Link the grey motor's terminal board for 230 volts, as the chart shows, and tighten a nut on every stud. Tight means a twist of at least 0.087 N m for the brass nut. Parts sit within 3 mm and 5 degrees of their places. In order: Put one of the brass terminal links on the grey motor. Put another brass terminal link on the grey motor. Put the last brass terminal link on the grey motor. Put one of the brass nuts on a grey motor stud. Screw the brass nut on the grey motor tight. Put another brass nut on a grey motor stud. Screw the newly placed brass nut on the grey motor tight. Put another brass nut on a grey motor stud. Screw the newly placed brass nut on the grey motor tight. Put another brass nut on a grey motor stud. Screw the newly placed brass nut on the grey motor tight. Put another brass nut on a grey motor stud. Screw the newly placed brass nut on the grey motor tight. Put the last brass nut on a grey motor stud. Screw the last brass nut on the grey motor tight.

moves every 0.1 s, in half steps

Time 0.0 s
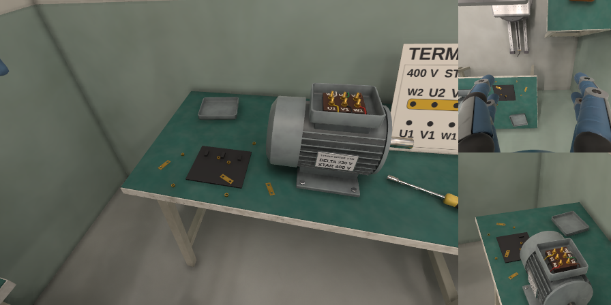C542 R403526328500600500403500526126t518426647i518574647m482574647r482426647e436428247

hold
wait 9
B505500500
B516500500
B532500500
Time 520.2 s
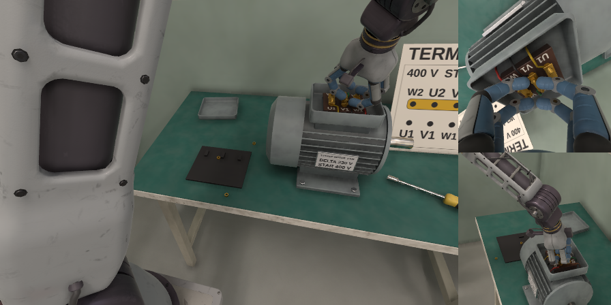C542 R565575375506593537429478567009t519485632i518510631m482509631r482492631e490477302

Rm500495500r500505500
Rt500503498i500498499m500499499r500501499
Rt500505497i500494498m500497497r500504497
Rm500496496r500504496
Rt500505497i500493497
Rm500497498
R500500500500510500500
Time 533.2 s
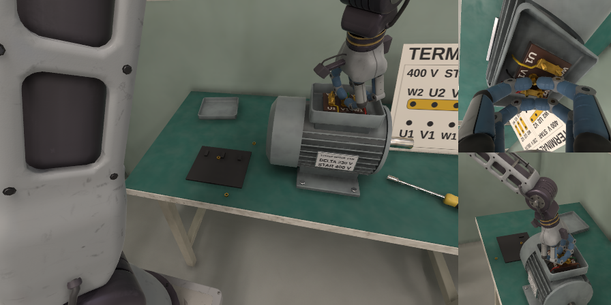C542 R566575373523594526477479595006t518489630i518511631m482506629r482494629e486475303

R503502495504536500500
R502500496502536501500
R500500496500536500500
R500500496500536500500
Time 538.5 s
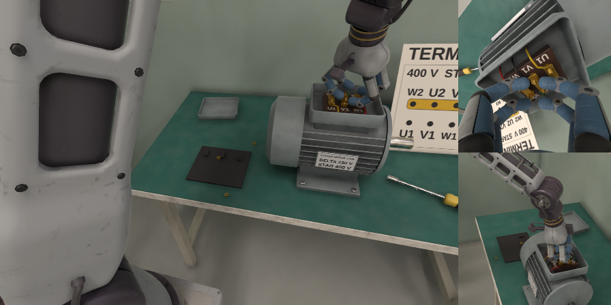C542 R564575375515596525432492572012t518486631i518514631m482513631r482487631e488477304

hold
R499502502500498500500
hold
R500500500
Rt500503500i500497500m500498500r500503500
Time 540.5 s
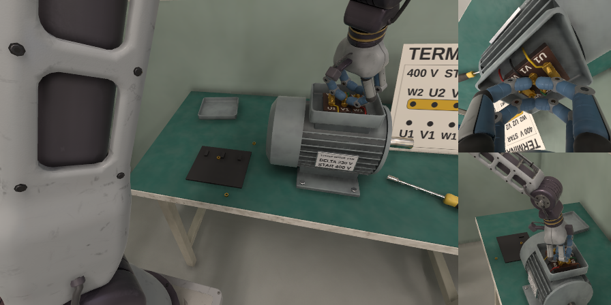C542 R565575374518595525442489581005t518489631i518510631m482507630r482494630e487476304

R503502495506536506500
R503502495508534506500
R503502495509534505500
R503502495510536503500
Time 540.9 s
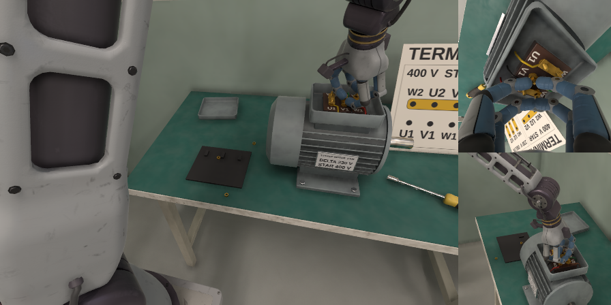C542 R566575373520594526465482592005t518489631i518510631m482507630r482494630e486476303

R502502496508536502500
R502502496506536501500
R500502496504536500500
R499502497502536501500
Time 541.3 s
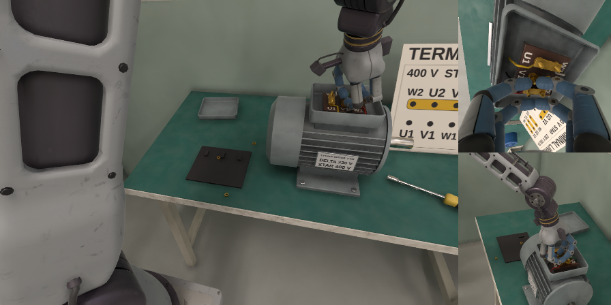C542 R566575372526594523491478597005t518489630i518510631m482507630r482494630e485475303

R499502497500538500500
R499500497500538500500
R499500497500536500500
R499500497500536500500
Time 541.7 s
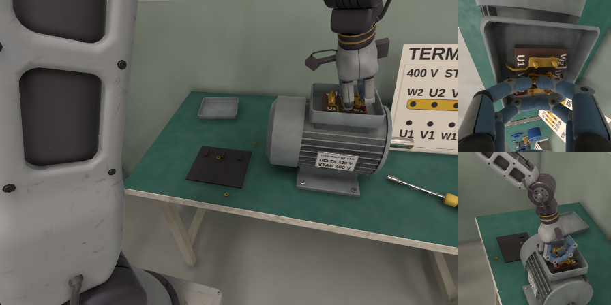C542 R566575371531594515518478596005t518489631i518510631m482507630r482494630e483475304

R499500497500538500500
R497500496500538500500
R497500496500536500500
R496500498500536500500
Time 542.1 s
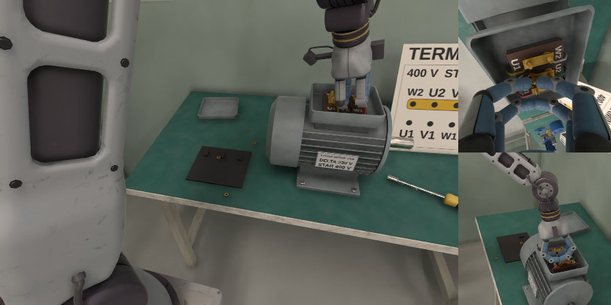C542 R565575370534594507543478587005t518489631i518510631m482507630r482494630e483475306

R495500497500536500500r500503498
R495500497500538500500
R496500498499538502500i500494496
R496500498499536502500
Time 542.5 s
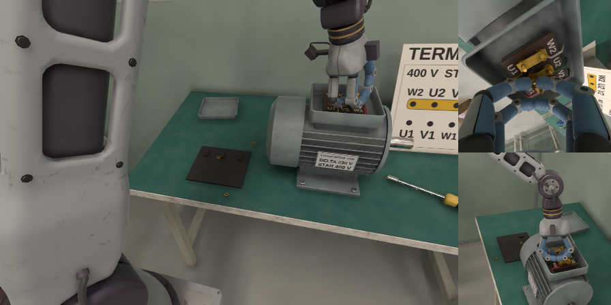C542 R565575369534594497566479572004t518489631i518510631m482507630r482494630e483476308

R496502498500536500500
R496502500500536500500
R496502500500536500500
R496502500500538500500
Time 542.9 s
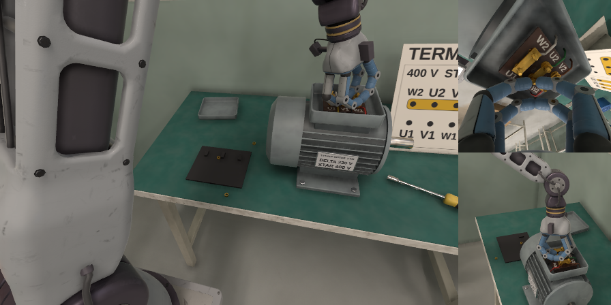C542 R564575368532594488583478552005t518489631i518510631m482507630r482494630e485478311

R496502500500538500500
R496502500499534502500
R497502501499528502500
R497502501500522500500
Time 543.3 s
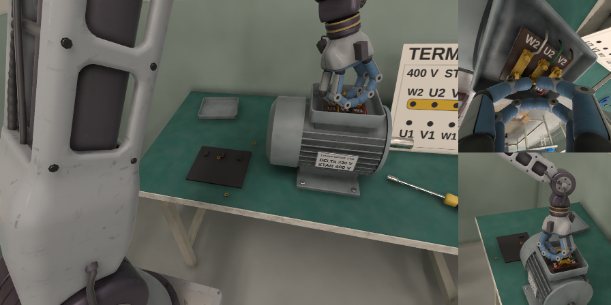C542 R563575367528594481593479531005t518489631i518510631m482507630r482494630e487480314

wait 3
Rt500501499i500497498m500499499r500501499
Rt500499500i500501500m500501500r500499500
hold
Rt500499500m500501500r500499500
R500500500t500498500i500502500m500501500r500499500
Rt500497500i500503500m500502500r500498500
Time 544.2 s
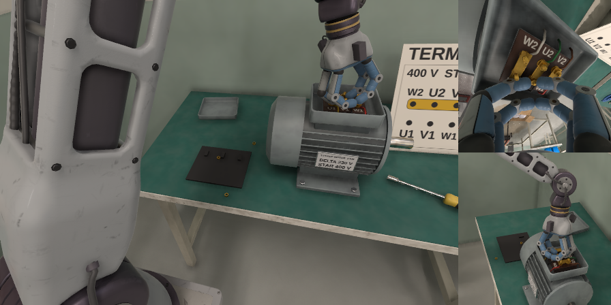C542 R563575368527594480594479528008t518487630i518511631m482508630r482492630e487480315

Rt500496500i500504500m500503500r500497500
hold
Rt500499500
hold
R500498500500496500500
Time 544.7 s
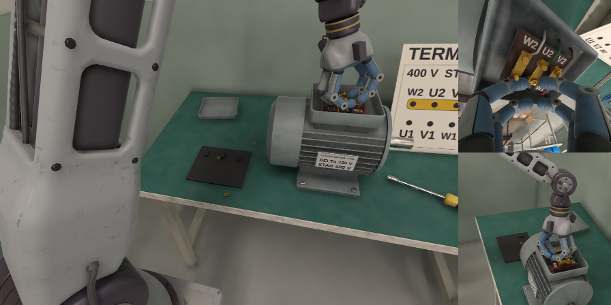C542 R563575368527594480594479528014t518484630i518515631m482511630r482490630e487480315

R502494501500490500500
R504494500500470500500t500501500m500502500r500497500
R507496499500446500500t500502500i500499499
R510498503500424500500m500502500
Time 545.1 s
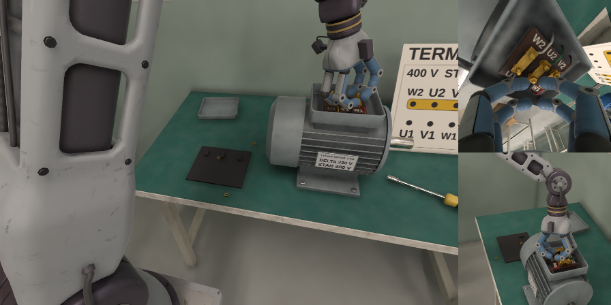C542 R564574368532594489581479554013t518486630i518514631m482512630r482487630e485478312

R511500506501410498500
R510500507501408498500
R507498508501412498500
R504500509500416500500
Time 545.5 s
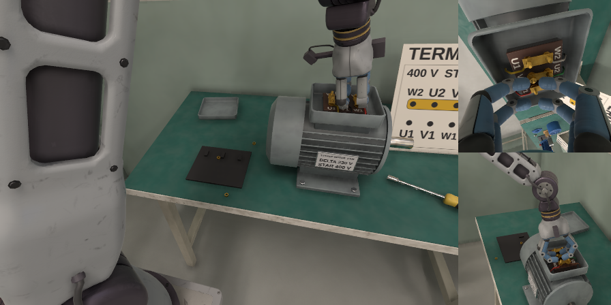C542 R566574370533594511530478593011t518486630i518514630m482513630r482487630e483475305

R502498508500420500500
R504498509499422497500
R502500510493416496500
R498502512484410496500
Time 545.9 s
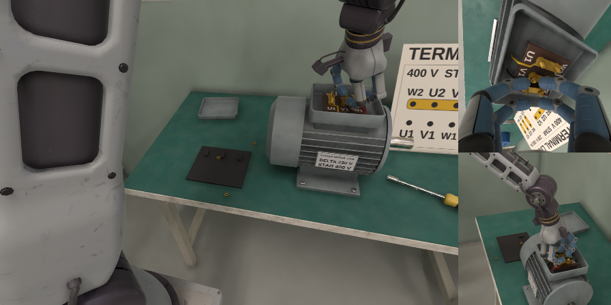C542 R566574373523594525471482594011t518486630i518514630m482513630r482487630e485475303

R497500514483414493500
R494500511486426492500
R496504507492448494500
R498508504497472496500
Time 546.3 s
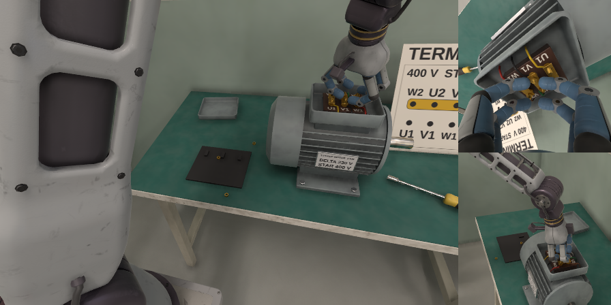C542 R565575375515595526431492572011t518486630i518514630m482513630r482487630e488476304

R500506500498488499500
hold
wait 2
Rt500503500i500497500m500498500r500502500
Rt500505500i500495500m500496500r500504500
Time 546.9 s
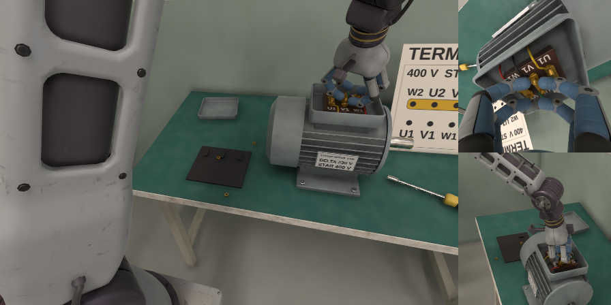C542 R565575375515596525429492570009t518488630i518513630m482512630r482487630e488477305

hold
Rt500504500i500495500m500496500r500504500
Rt500499500i500500499m500496501r500504501
Rm500496501r500504501
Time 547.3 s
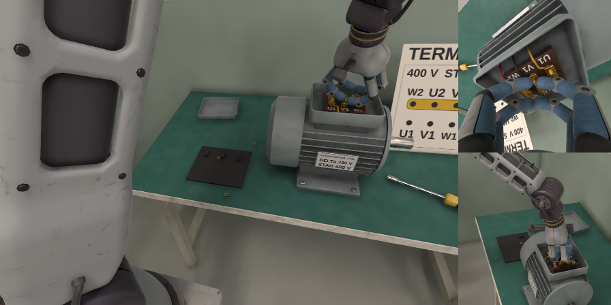C542 R565575375515596525429492570005t518490631i518511631m482508631r482492631e488477305

Ri500500499m500496500r500505500
Rt500503499i500496499m500498498r500502498
Rt500505498i500493498m500496496r500504496
hold
Ri500493497
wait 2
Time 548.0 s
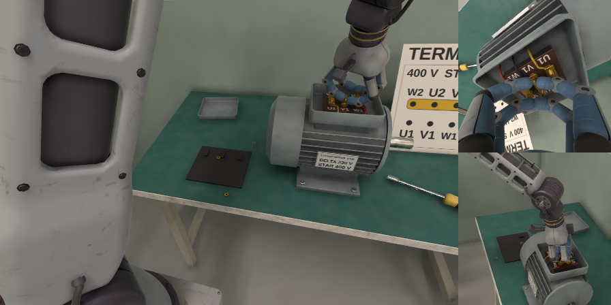C542 R564575375515596525429492570005t518490631i518510631m482506629r482494629e488477305

R500502500500504500500
R500502500502514501500
R503502499502522501500
R504502497504530502500
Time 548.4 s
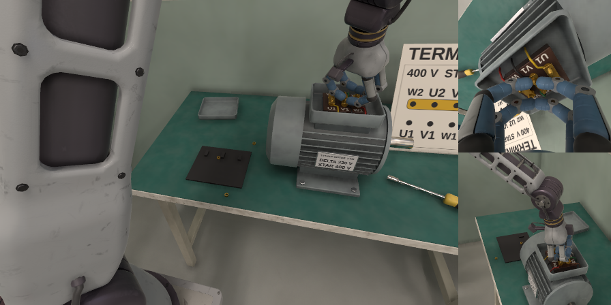C542 R565575374517596524438491578005t518490631i518510631m482506629r482494629e488477305

R504502497507534504500
R504504497509536505500
R503504495509536505500
R502502496509536505500
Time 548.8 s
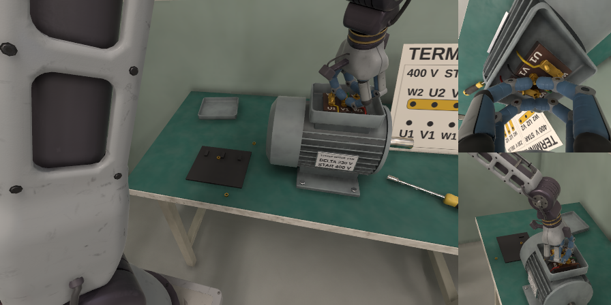C542 R565575373520595525460484590005t518490631i518510631m482506629r482494629e487476304

R502502496510536503500
R502500496510536503500
R500500496506538501500
R500502496504538500500
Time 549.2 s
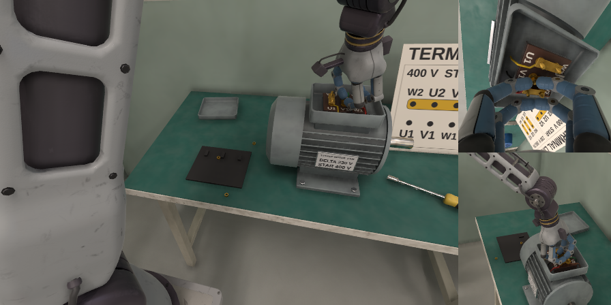C542 R566575372525594524486479597005t518490631i518510631m482506629r482494629e485475303

R499502497502538501500
R499502497500538500500
R499502497500538500500
R499502497500536500500
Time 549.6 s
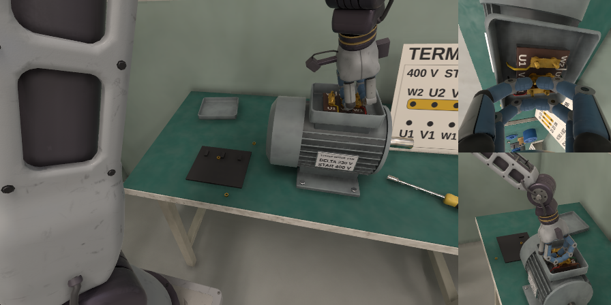C542 R566575371530594517513478597005t518490631i518510631m482506629r482494629e484475304

R499502497500538500500
R499502497500538500500
R499500497500538500500i500492495
R497500496500538500500
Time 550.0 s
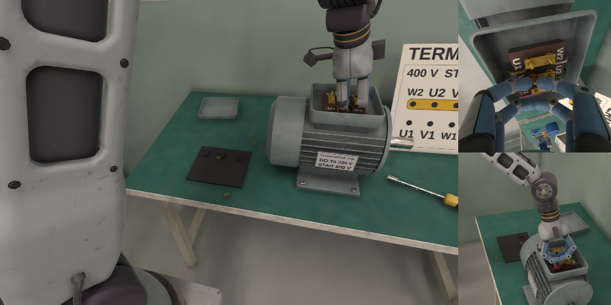C542 R565575370533594508539478590005t518490631i518510631m482506629r482494629e483475305

R497500496500538500500
R496500498500536500500t500503499i500493495m500497499r500503499
R496502498500536500500i500494496m500498499r500502499
R496502498500538500500t500502499
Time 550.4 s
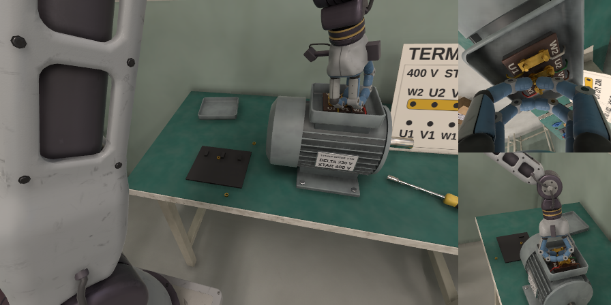C542 R565575369534594499562478576005t518490631i518510631m482506630r482494630e483476308

R496502498500538500500t500503499
R496502498500536500500i500493495m500497498
R496502498500536500500r500503498
R496502498500538500500t500504499i500492495m500496498r500504498
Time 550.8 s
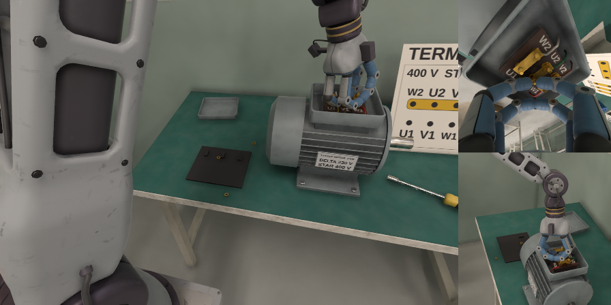C542 R564575368533594490580479556005t518490631i518510631m482506629r482494630e484478311

R496500498500538500500
R496500500500536500500
R496502500500534500500
R497502501500528500500i500493495m500497498r500503498
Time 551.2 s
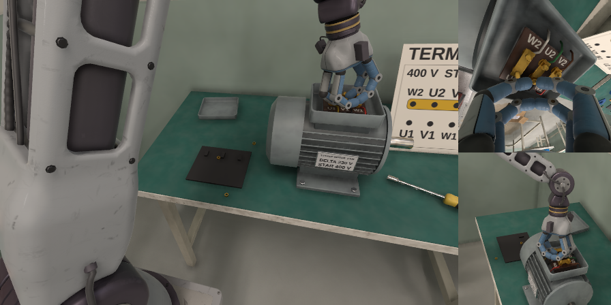C542 R563575367529594482592479533005t518490631i518510631m482506629r482494630e486479314

R498502499500520500500i500492495
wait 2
Rt500503499i500494496m500497499r500503499
Rt500501500i500497499m500499500r500501500
Rt500499500i500501500m500501500r500499500
hold
Rt500499500i500502500
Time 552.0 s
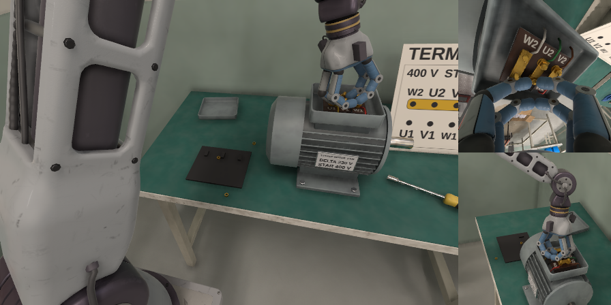C542 R563575367527594480594479528007t518489631i518511631m482507630r482492630e487480315

Rt500498500m500501500r500499500
Rt500496500i500503500m500503500r500497500
Rt500495500m500503500r500497500
Ri500502500
Rt500499500
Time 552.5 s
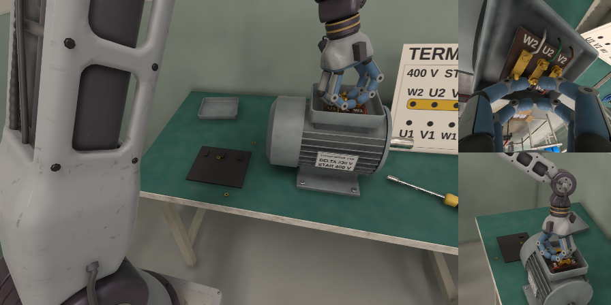C542 R563575367527594480594479528014t518484631i518514631m482510630r482490630e487480315

hold
R500496500500494500500
R502494501500486500500
R504496502500464500500t500501500m500502500r500498500
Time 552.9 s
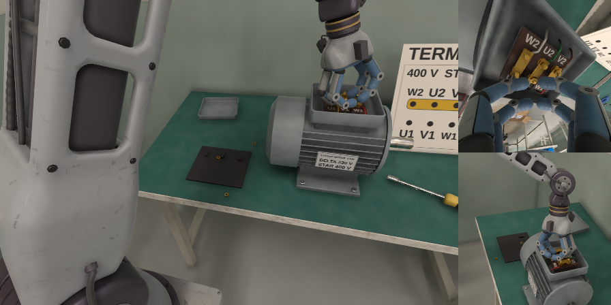C542 R563575367529594482591479535014t518484631i518514631m482510630r482489630e486480314

R505500503500440500500
R507498504500422500500t500501500m500503501r500497501
R510498507500410500500t500501500
R510498507501410498500
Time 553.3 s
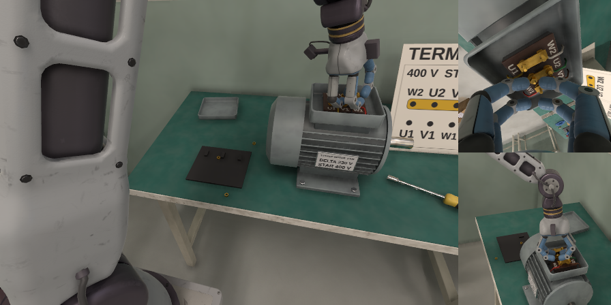C542 R565574369534594501556479580012t518486631i518514631m482513630r482487630e483476308

R508500506501414498500
R507500508500416500500i500500499
R506498510500420500500
R503498511498420499500
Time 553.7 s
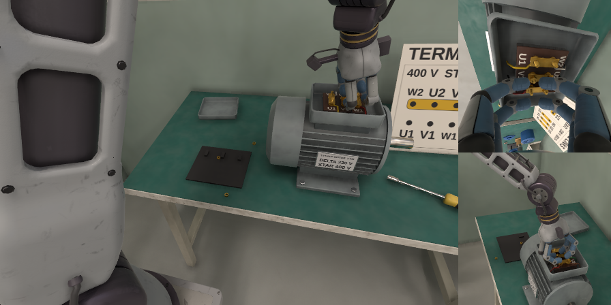C542 R566574372528594521500479598012t518486631i518514630m482513631r482486631e484475303

R500500513491414495500
R497500514485410494500
R496500512483416493500
R496500507486430492500
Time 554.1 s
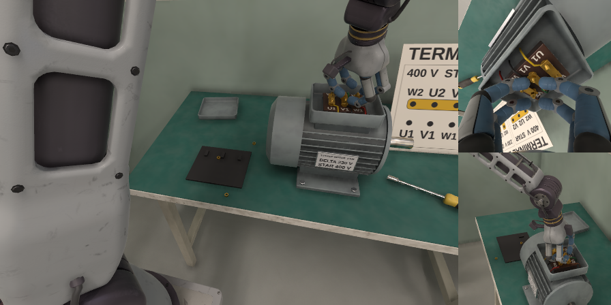C542 R565574374517595525442489581012t518486631i518514630m482513631r482486631e487476304

R495506504492454494500
R498508504497476496500
R499506502500490500500
hold
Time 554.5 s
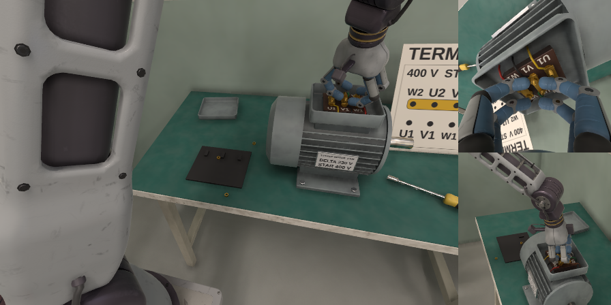C542 R564575375515596526429492570012t518486631i518514630m482513631r482486631e488477305

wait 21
Rt500502500i500499500m500499500r500501500
Rt500505500i500495500m500495500r500505500
Rt500505500
Rt500504500i500495500m500495500r500505500
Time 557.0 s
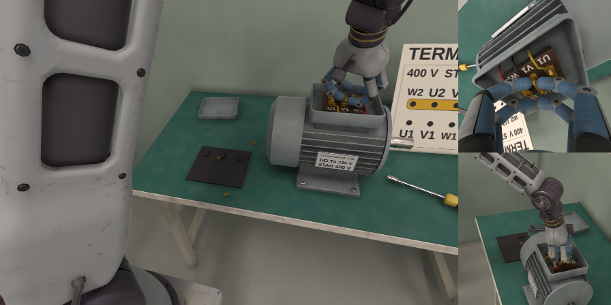C542 R564575375515596526429492570006t518489631i518511630m482510631r482490631e488477305

Rt500499499i500495500m500495500r500505500
Ri500501500m500495500r500505500
R500502500t500502498i500497498m500498498r500502498
Rt500505498i500496497m500496497r500504497
Ri500495497
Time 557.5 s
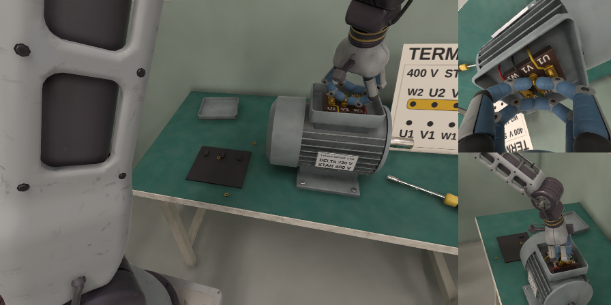C542 R564575375515596526429492570005t518490630i518510630m482506630r482494630e488477305

Ri500494497
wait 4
R500502500500504500500
R500502500500512500500
R501500498502522501500
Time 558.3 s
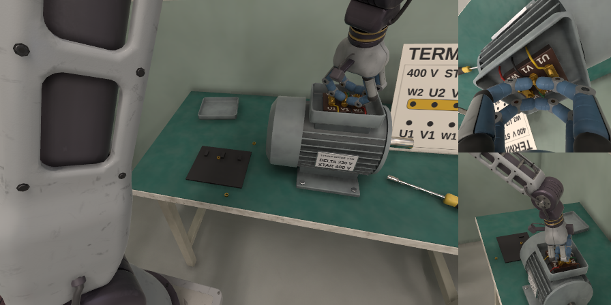C542 R565575375516596525433492574005t518490630i518510631m482506630r482494630e488477305

R504500497505530503500
R504500497507536504500
R505502496508536506500
R503502495509536505500
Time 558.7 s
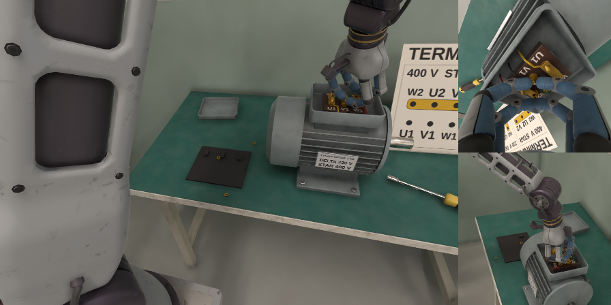C542 R565575374519595525454486588005t518490630i518510631m482506630r482494630e487476304

R503500495510536503500
R502500496510536503500i500494497m500497498r500503498
R502502496508536502500t500503499m500498499r500502499
R500502496505536503500m500497498r500503498
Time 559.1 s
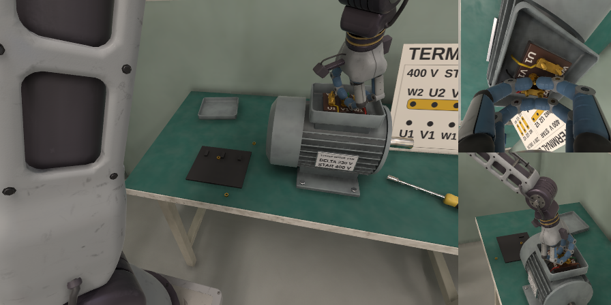C542 R566575373524594525479479596005t518490630i518510631m482506630r482494630e485475303

R499502497504536502500
R499502497502536501500t500504498i500493496
R499502497500538500500
R499502497500538500500
